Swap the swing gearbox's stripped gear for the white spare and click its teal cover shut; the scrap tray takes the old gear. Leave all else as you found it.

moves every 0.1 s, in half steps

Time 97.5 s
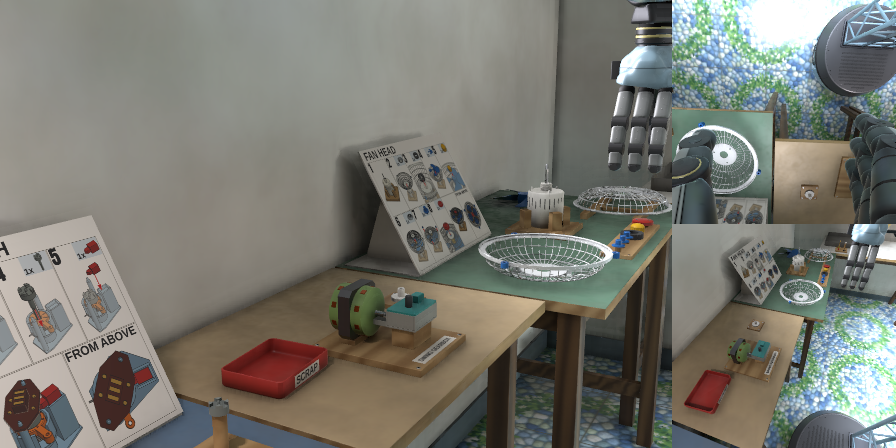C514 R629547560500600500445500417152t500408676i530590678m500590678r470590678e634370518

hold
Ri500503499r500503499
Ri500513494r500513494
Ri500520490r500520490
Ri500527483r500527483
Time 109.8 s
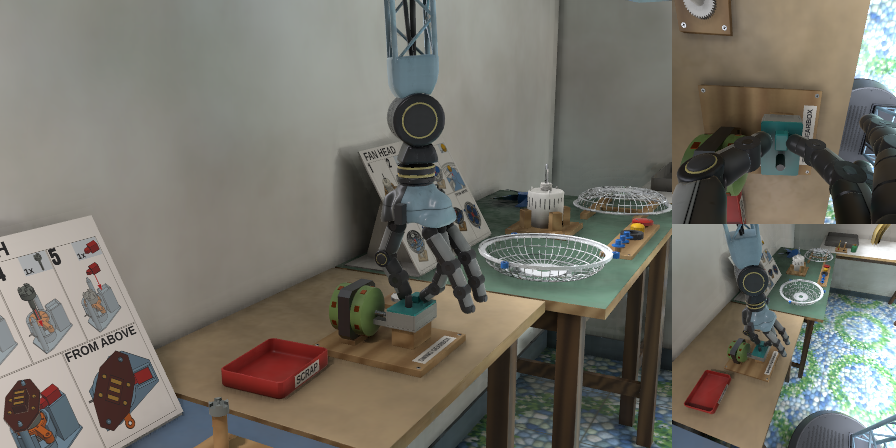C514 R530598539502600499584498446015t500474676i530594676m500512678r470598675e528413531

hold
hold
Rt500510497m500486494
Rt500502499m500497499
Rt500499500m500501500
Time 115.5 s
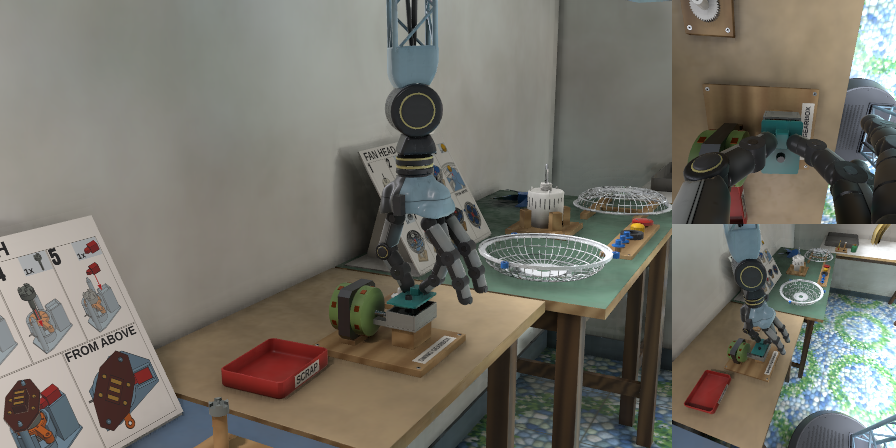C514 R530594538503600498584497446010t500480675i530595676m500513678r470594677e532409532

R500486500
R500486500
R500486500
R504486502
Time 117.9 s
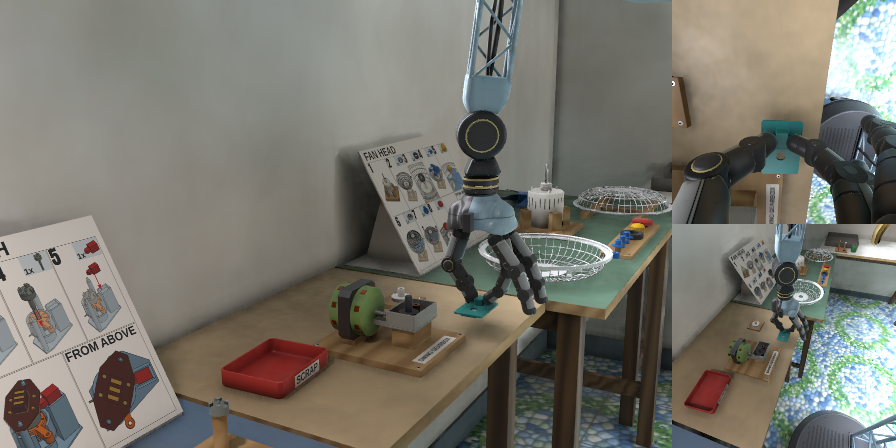C514 R560607559503600498584497446010t500480675i530595676m500513677r470594677e574424550

R501508502e483506498
Re492498498
hold
R500500500
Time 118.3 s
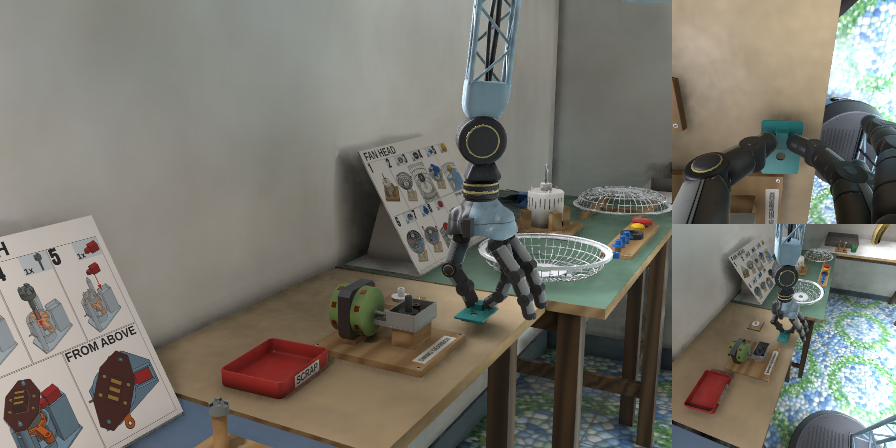C514 R560609559503600498584497446010t500480675i530595676m500513677r470594677e572425549

R500504500
R500510500
R500512500
R500512500
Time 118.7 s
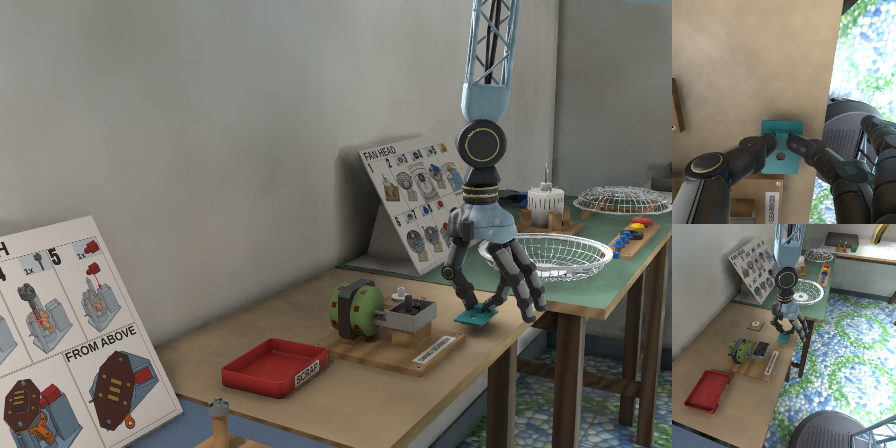C514 R560611559503600498584497446010t500480675i530595676m500513677r470594677e572427550

R500512500
R500510500
R501508502
R500506500
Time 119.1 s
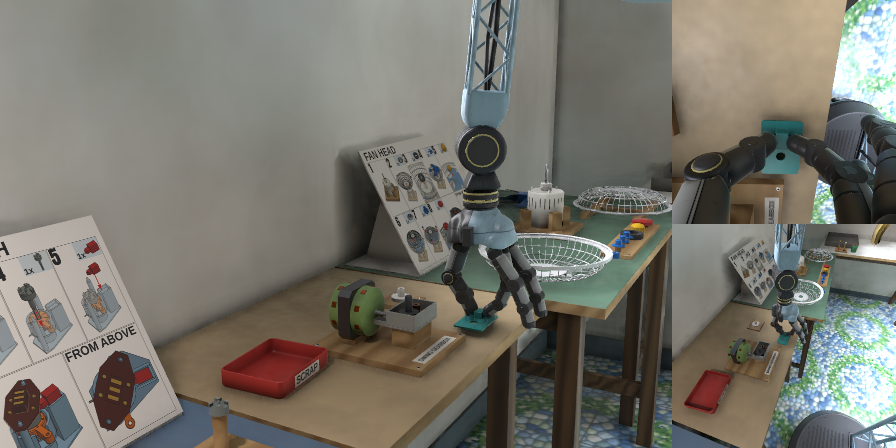C514 R560613559503600498584497446010t500480675i530595676m500513677r470594677e571429550

R500504500
R500504500
R500504500
R500504500
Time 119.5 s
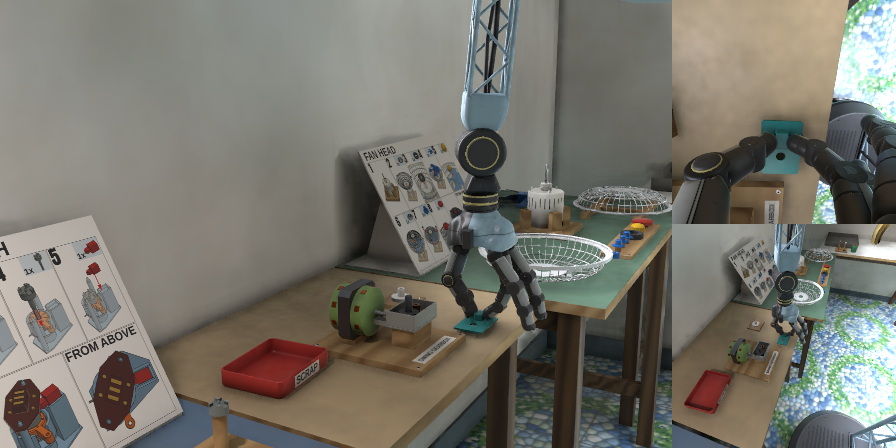C514 R560614559503600498584497446010t500480675i530595676m500513677r470594677e571430550

R500504500
R500504500
R501504497
R499504498
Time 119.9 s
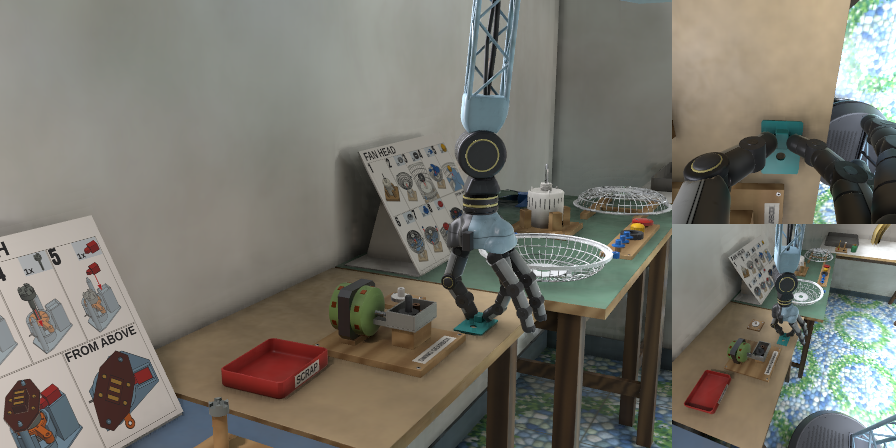C514 R560615559503600498584497446010t500480675i530595676m500513677r470594677e570431550

R500500500
hold
R500500500
hold
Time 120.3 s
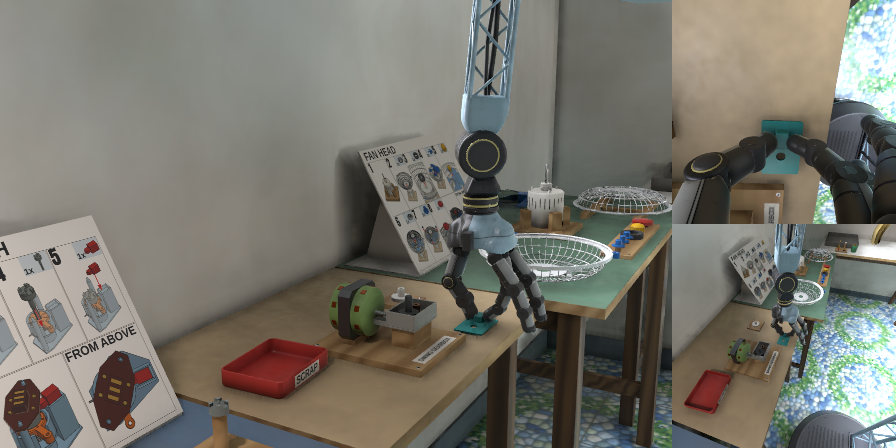C514 R561615559503600498584497446010t500480675i530595676m500513678r470594677e570431550

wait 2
Rt500513495m500482492
Rt500505498m500492497
Rt500499500m500500501
Rm500501500
Rt500499500
Rm500501499
Rt500498500m500502500
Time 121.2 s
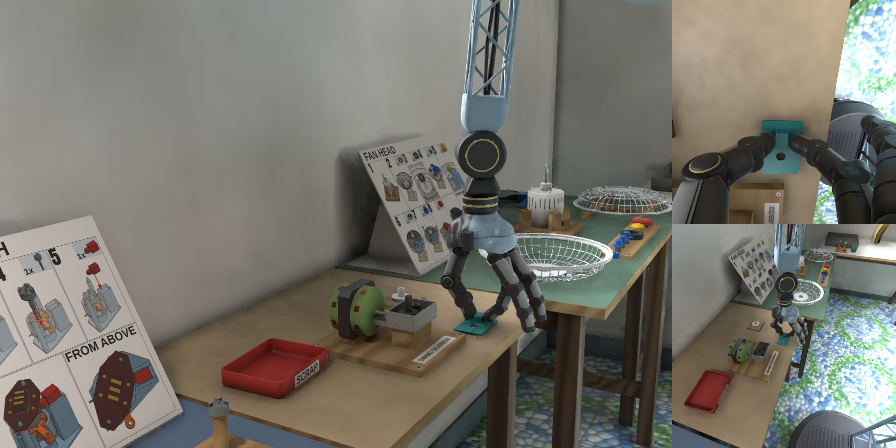C514 R560615559503600498584497446014t500478676i530595676m500516678r470594677e570431550

Rt500493500i500507497m500507500r500507497
Rt500490500i500516491m500510500r500517491
Rt500490500i500517490m500508500r500518489
Rt500492500i500516490r500515490
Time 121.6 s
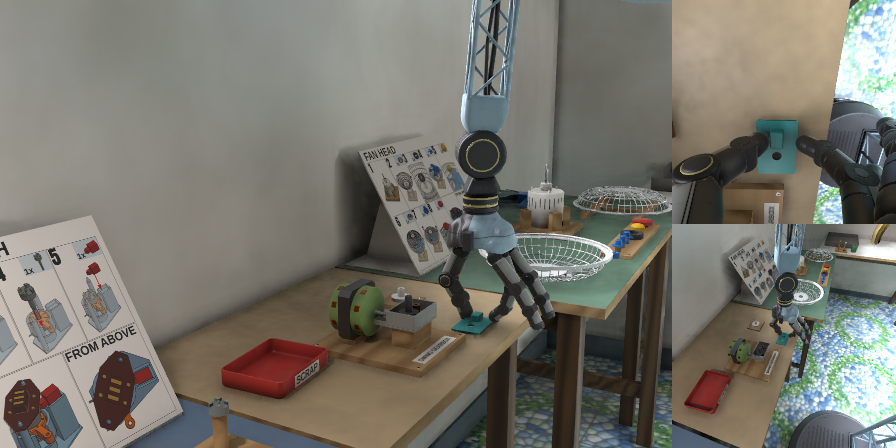C514 R560615559503600498584497446030t500471675i530608669m500524678r470609669e570431550

Rt500494500i500512491r500514490
Ri500511492r500511491
Rr500507494
Rt500503500r500504497
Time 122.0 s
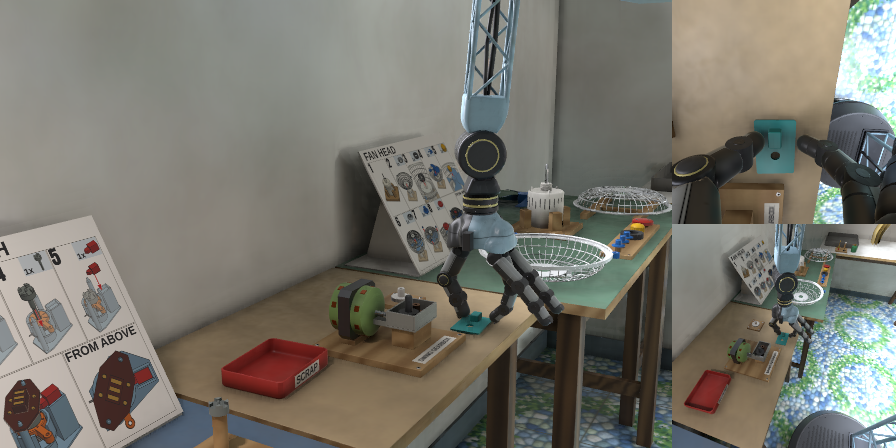C514 R560615559503600498584497446037t500465675i530624658m500525678r470622659e570431550

Rt500506500i500501499
Rt500507500
hold
Ri500502498
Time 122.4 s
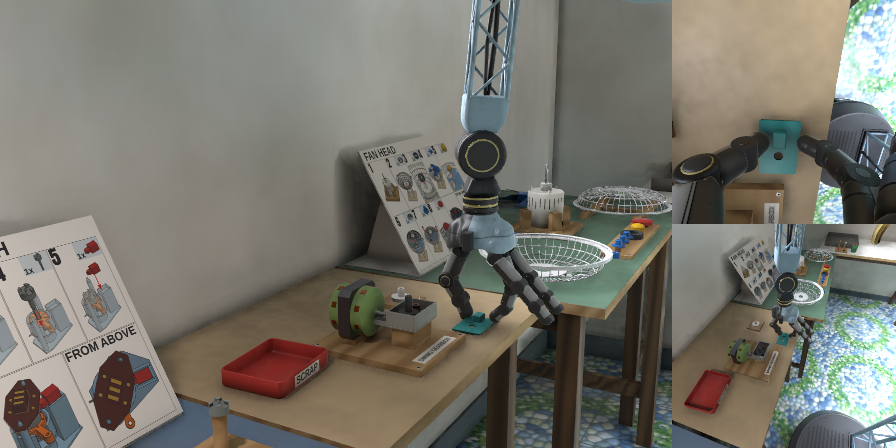C514 R560615559503600498584497446031t500472675i530623658m500526678r470625657e570431550

hold
hold
hold
R502484499
R502468499
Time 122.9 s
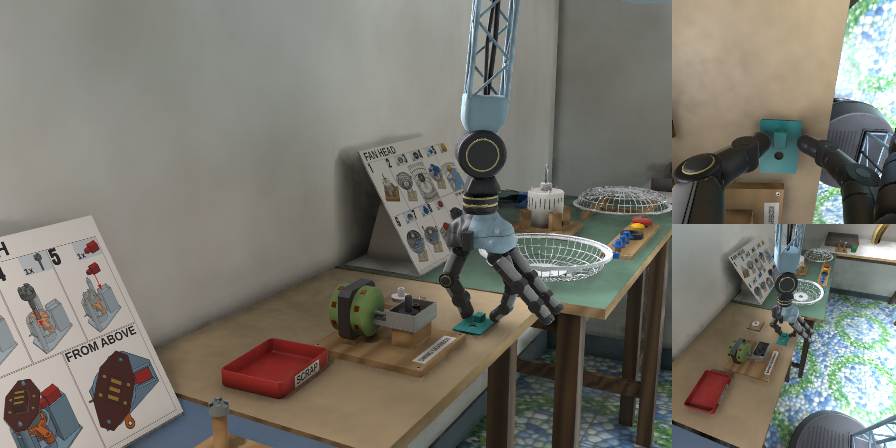C514 R561614559503600498584497446030t500472675i530623659m500526678r470625657e570430550

R499458498
R496458498
R487456489
R474452483
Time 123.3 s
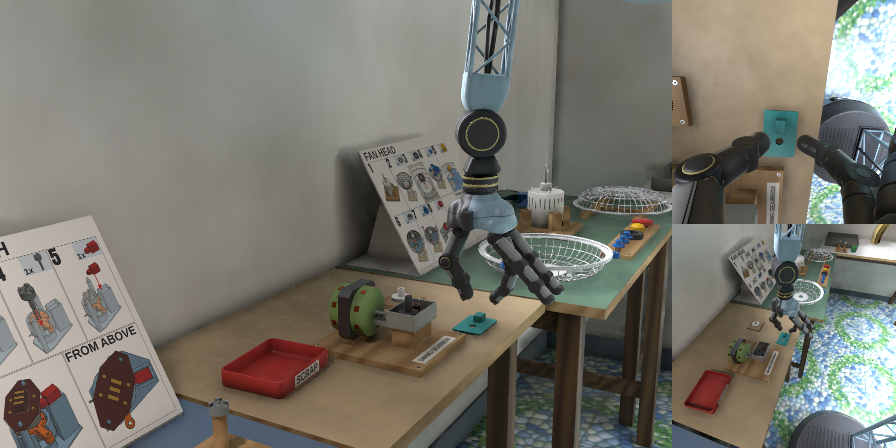C514 R560605558503600499584497446030t500472675i530623659m500526678r470625657e571421549

R467448475
R463448473
R454458464
R439472452497500499500
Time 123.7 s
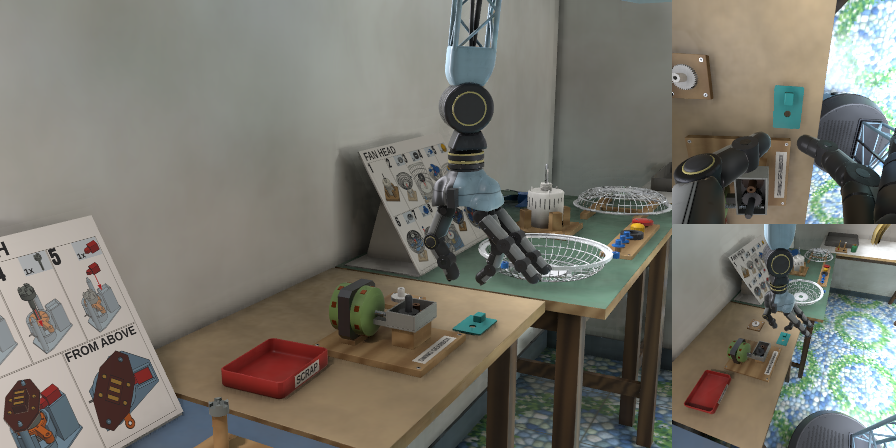C514 R552594553503600499584497446030t500472675i530623659m500526678r470625657e561410544

R431480445
R432482447
R432480447
R433482449
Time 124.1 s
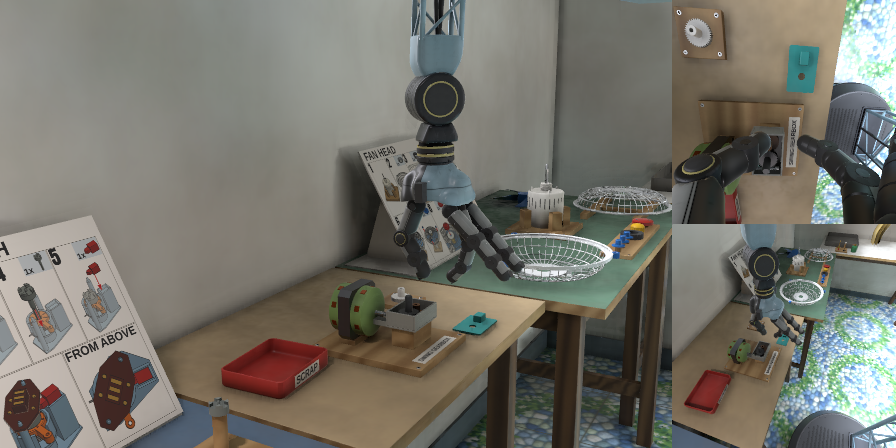C514 R537590541503600498584497446030t500472675i530623659m500526678r470625657e543406536

R446490460
R465500472
R475504477
R479506480
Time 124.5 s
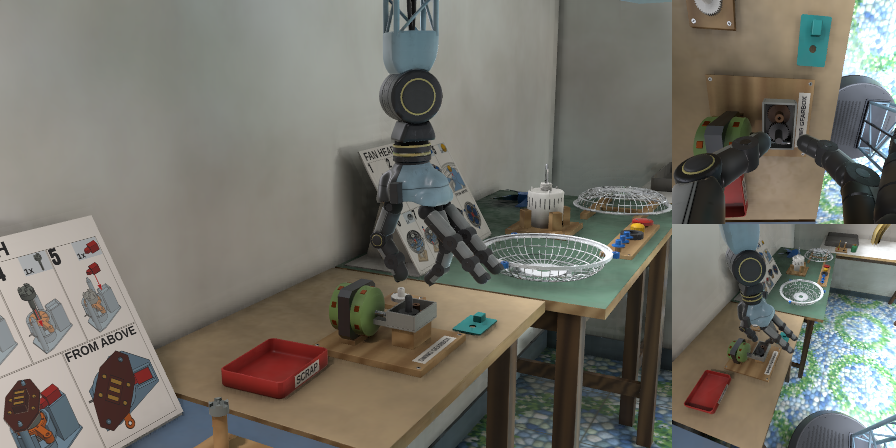C514 R528589534503600498584496446030t500472675i530623659m500526678r470625657e532405530

R484510484
R493514492
hold
hold
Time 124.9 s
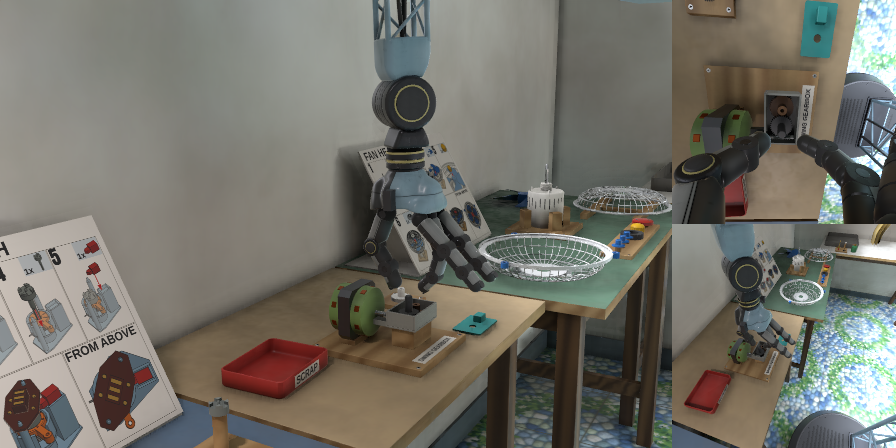C514 R526591532503600498584496446030t500472675i530623659m500526678r470625657e527407528

hold
hold
hold
hold
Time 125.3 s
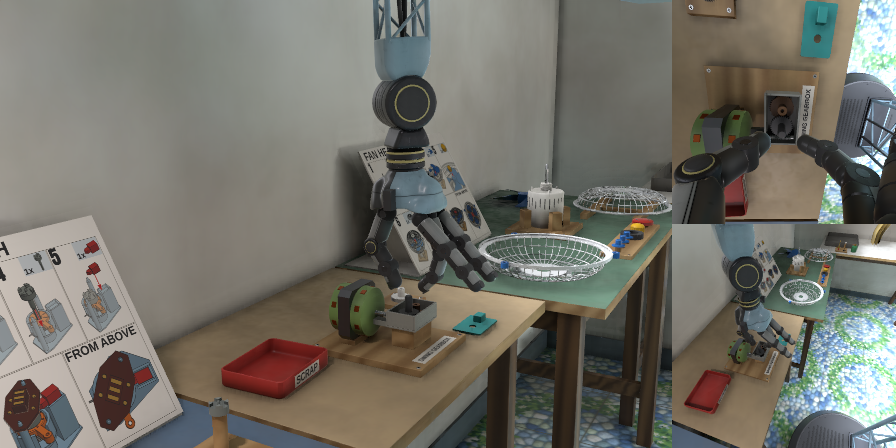C514 R526591532503600498584496446030t500472675i530623659m500526678r470625657e527407528

R501510497t500502500i500502498m500497500
R501518497m500496499
R498522497t500506499i500499501m500489497r500497503
R499520498t500501500i500503497m500499500r500500499
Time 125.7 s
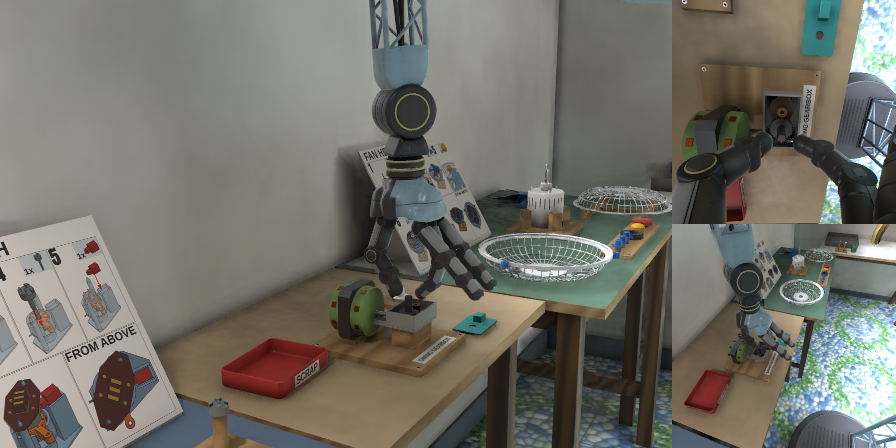C514 R526595532503600498584496446020t500476675i530621660m500519676r470623658e524410527

R501520497t500503499i500502498m500496499r500499500
R501518497502498499500t500499501i500504497m500504502r500502498
R499512498i500504496
Rt500499501i500503497
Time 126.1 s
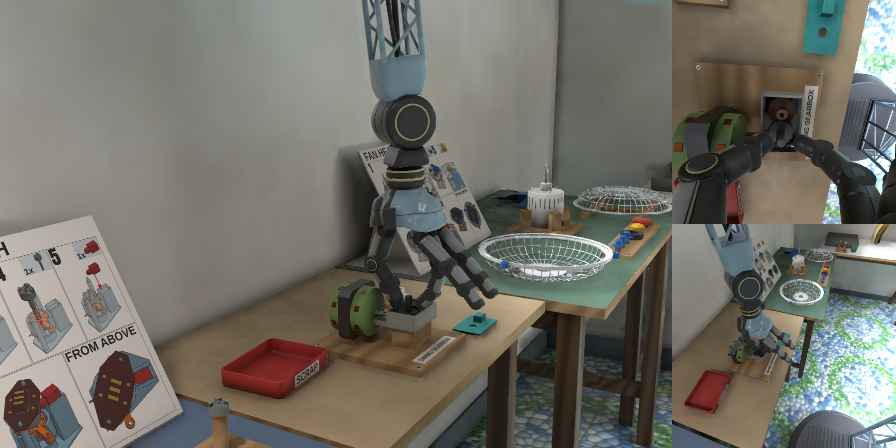C514 R526598531503600498584496447022t500475676i530623658m500521678r470625657e518414524

hold
hold
R498498504
R500498507
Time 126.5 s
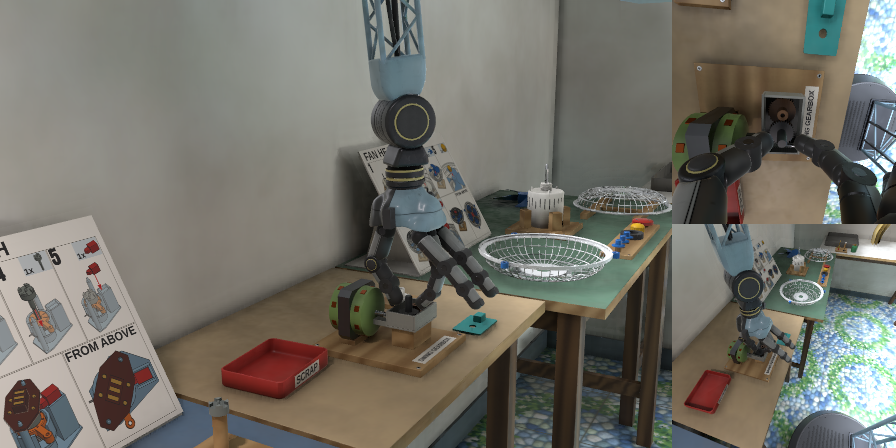C514 R526598532503600498584496446024t500475676i530625657m500522678r470625657e518414524

hold
hold
R497500499
hold
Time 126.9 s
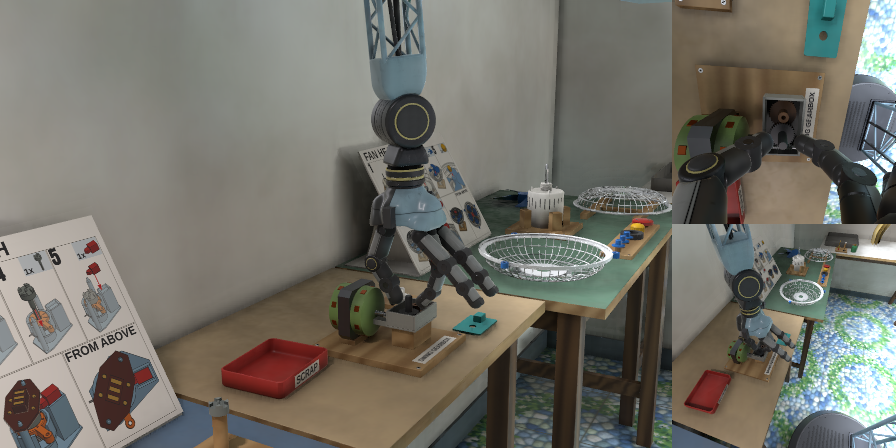C514 R526598533503600498584496446024t500475676i530625657m500522678r470625657e520413525

hold
hold
hold
R500502500t500502500m500498500
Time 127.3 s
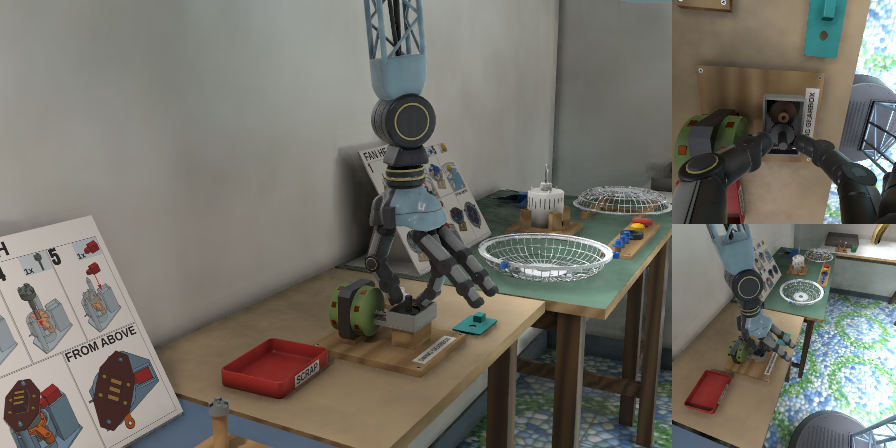C514 R526598533503600498584496446024t500475676i530625657m500522678r470625657e520413525

Rt500505500m500495500
Rt500505500m500495500
Rt500505500m500495500
Rt500505500m500495500
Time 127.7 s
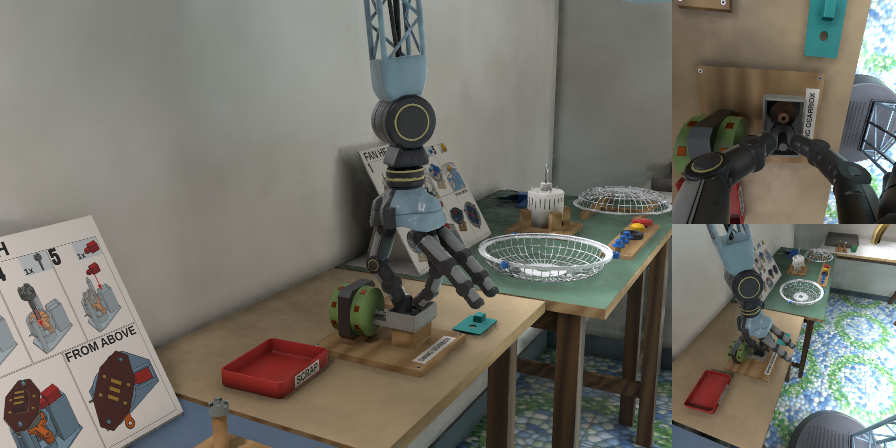C514 R526598533503600498584496446013t500480676i530625657m500516678r470625657e520414525

Rt500505500m500495500
Rt500505500m500494500
Rt500502499i500499501m500496498
Rt500505497i500495504m500490495r500495504
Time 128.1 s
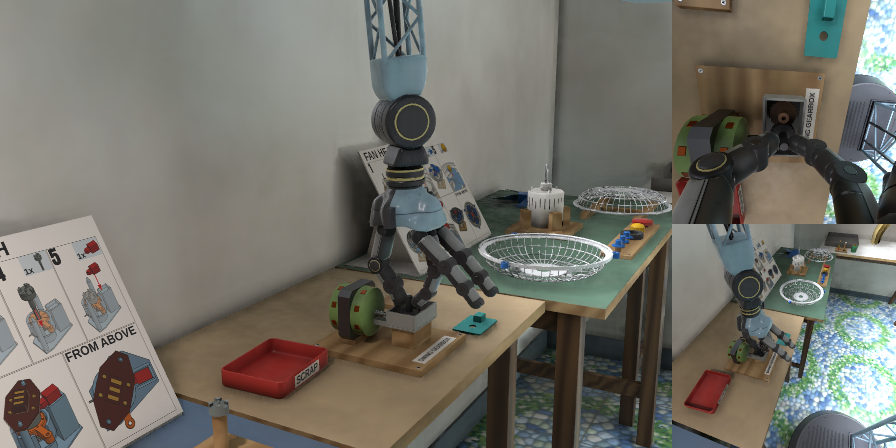C514 R526598533503600498584496446008t500483676i530624657m500514679r470625657e520414525

Rt500509496i500493506m500485493r500493506
Rt500510496i500492506m500484493r500493506
Rt500510496i500492506r500492506
Ri500492506r500492506
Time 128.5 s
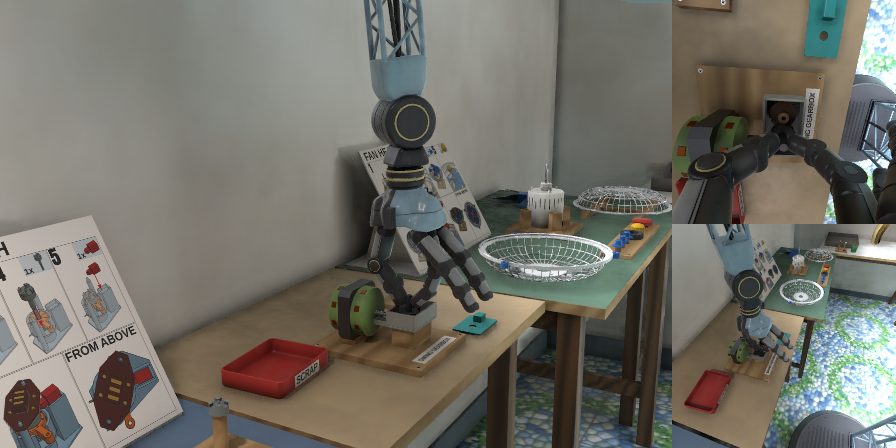C514 R526598533503600498584496446007t500483675i530616664m500513678r470617663e520414525

Ri500492505r500492505
Ri500492505r500492505
Ri500492505r500492505
Ri500492505r500492505
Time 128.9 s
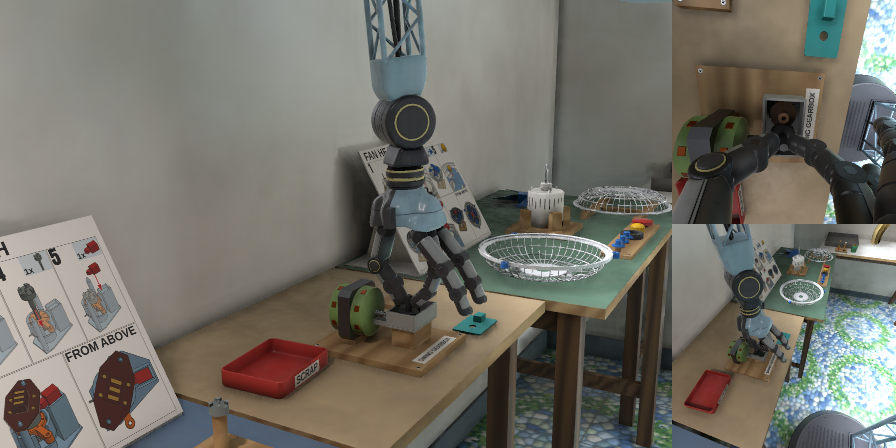C514 R526598533503600498584496446007t500483675i530605671m500513678r470606671e520414525

Ri500492505r500492505
Ri500492504r500491504
hold
R502498499
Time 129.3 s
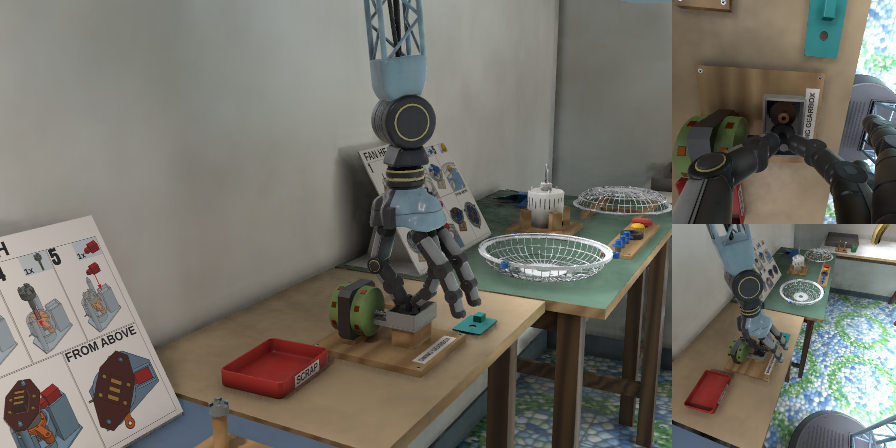C514 R526598533503600498584496446007t500483675i530597675m500513678r470596675e520414525

R502496499i500498501r500498501
R500494500
hold
R500496500
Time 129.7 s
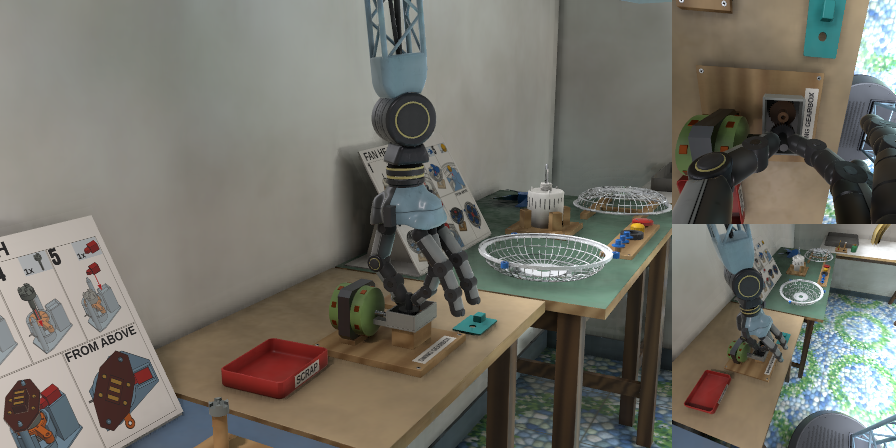C514 R526597533503600498584496446007t500483675i530595676m500513678r470594676e520413525

R502496499
R502494499
R502494499
R500492500
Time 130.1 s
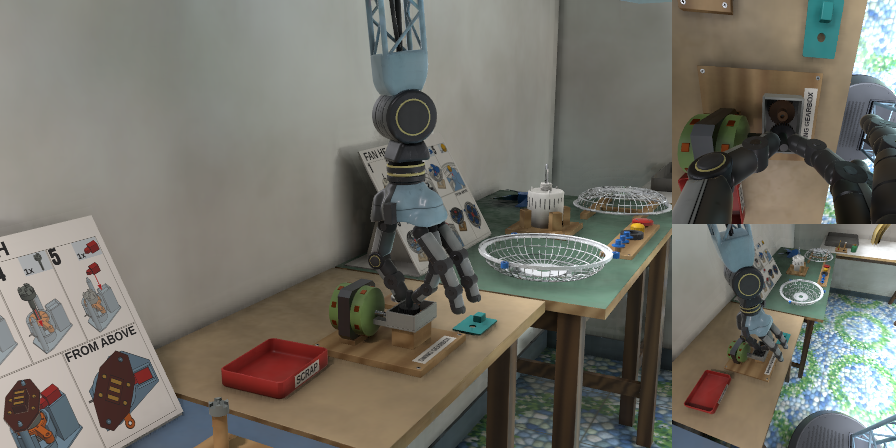C514 R526596533503600498584496446006t500483675i530595676m500513678r470594676e520412525

R500492500
R502492499
R502492499
R502490499
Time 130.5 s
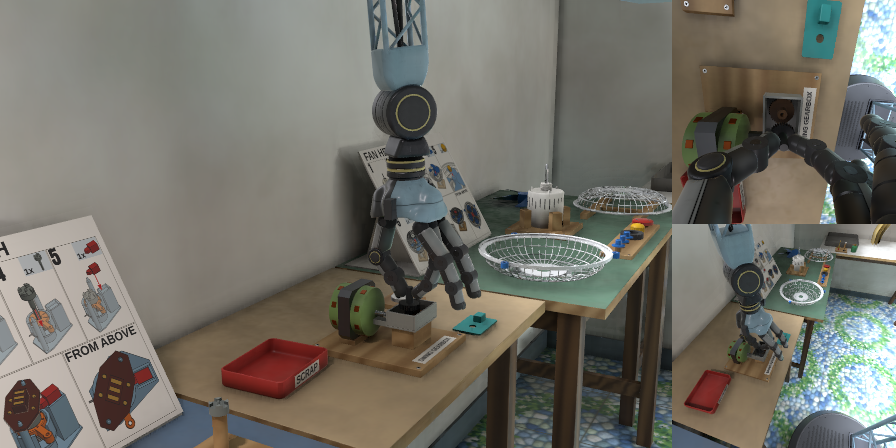C514 R526594533503600498584496446006t500483675i530595676m500513678r470594676e521410525

R500490500
R500490500
R500490500
R500490500
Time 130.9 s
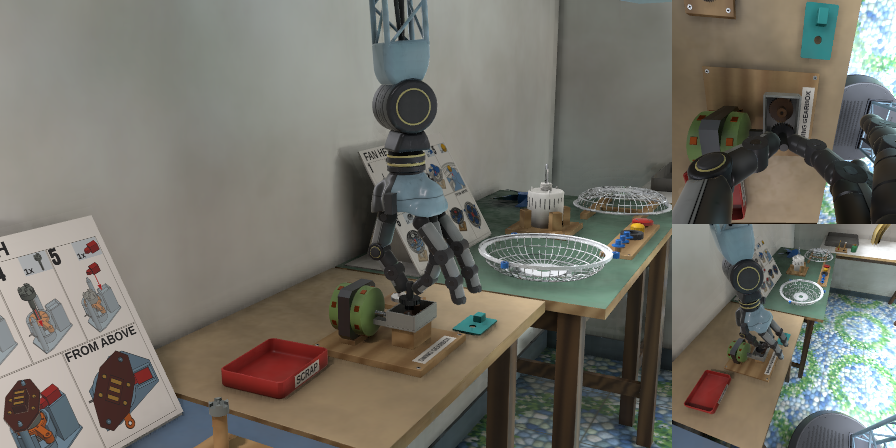C514 R526592533503600498584496446006t500483675i530595676m500513678r470594676e523408526

R500490500
R500490500
R500490500
R499490498
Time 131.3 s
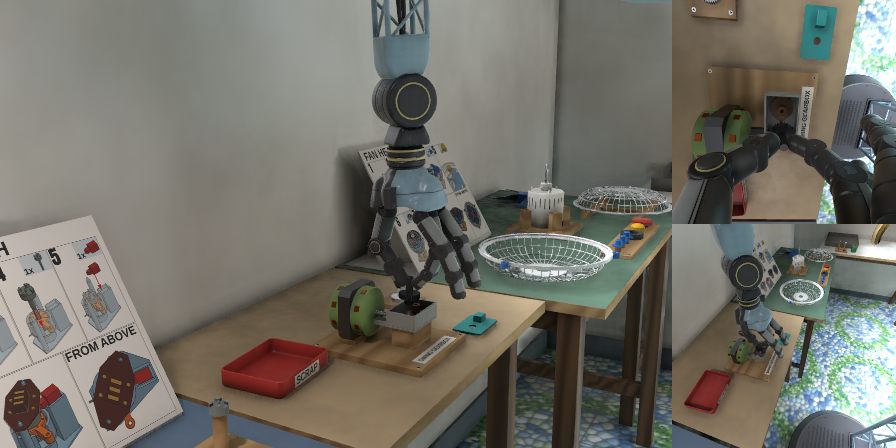C514 R526590533503600498584496446006t500483675i530595676m500513678r470594676e525406526

R500490500
R500492500
R500492500
hold
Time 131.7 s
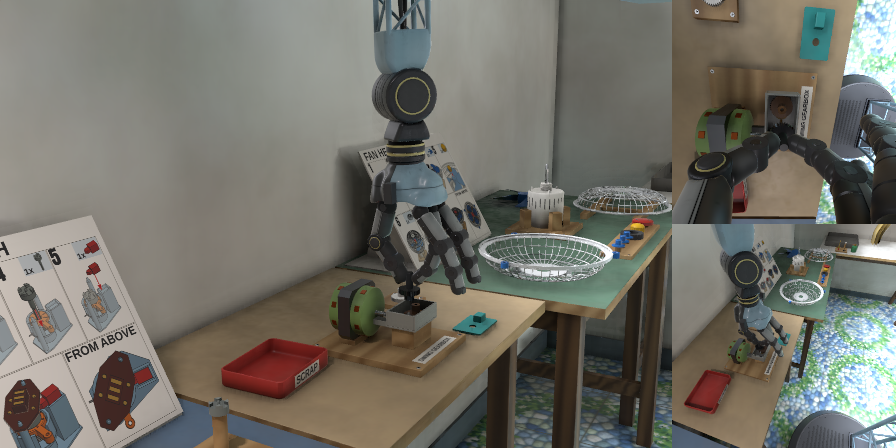C514 R526588533503600498584496446006t500483675i530595676m500513678r470594676e527404527

hold
hold
hold
R510498517
R520496535
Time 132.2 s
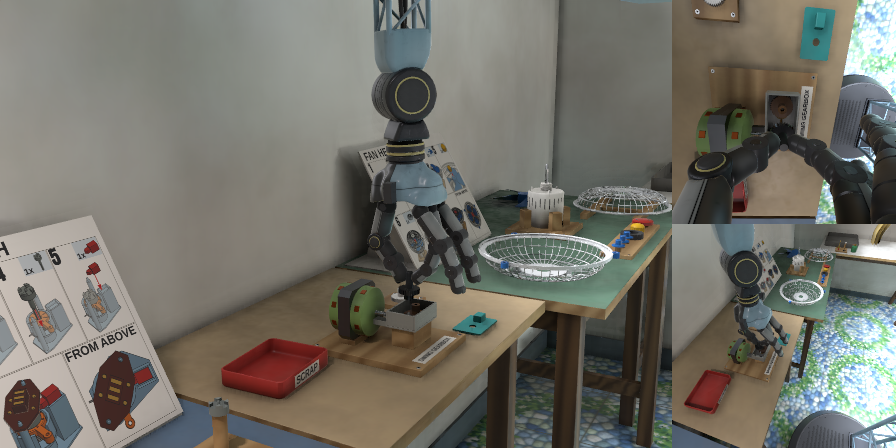C514 R526588533503600498584496447006t500483675i530595676m500513678r470594676e530404528

R527496547e596502553
R527498547e596508548
R523506551e593516545
R520512558e589524541
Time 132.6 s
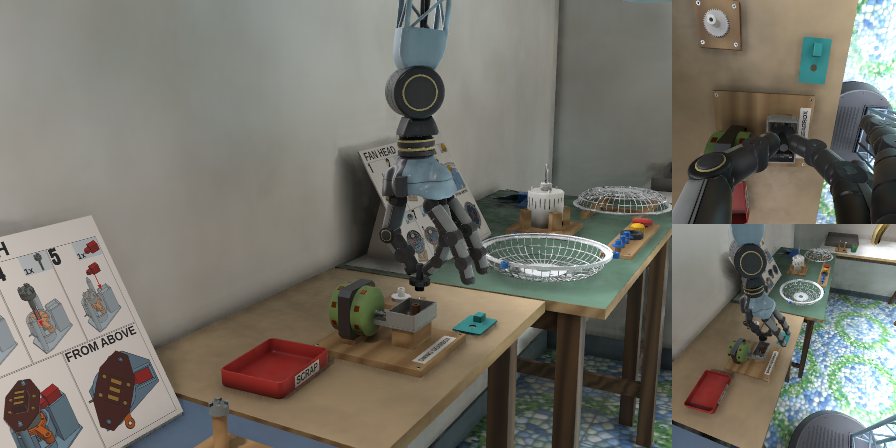C514 R532588544504600498584496447006t500483675i530595676m500513678r470594676e550405539

R521514564e587530537
R522516561e576532532
R515522545e551534524
R507528531e525534515
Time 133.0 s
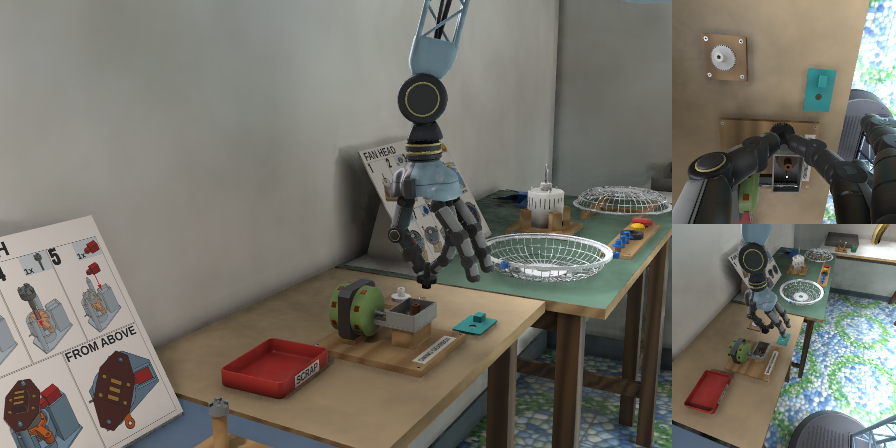C514 R536592556504600498584496447006t500483675i530595676m500513678r470594676e566412545

R501532522e509536511
R503532521e505534509
R502530515e497532506
R500530504
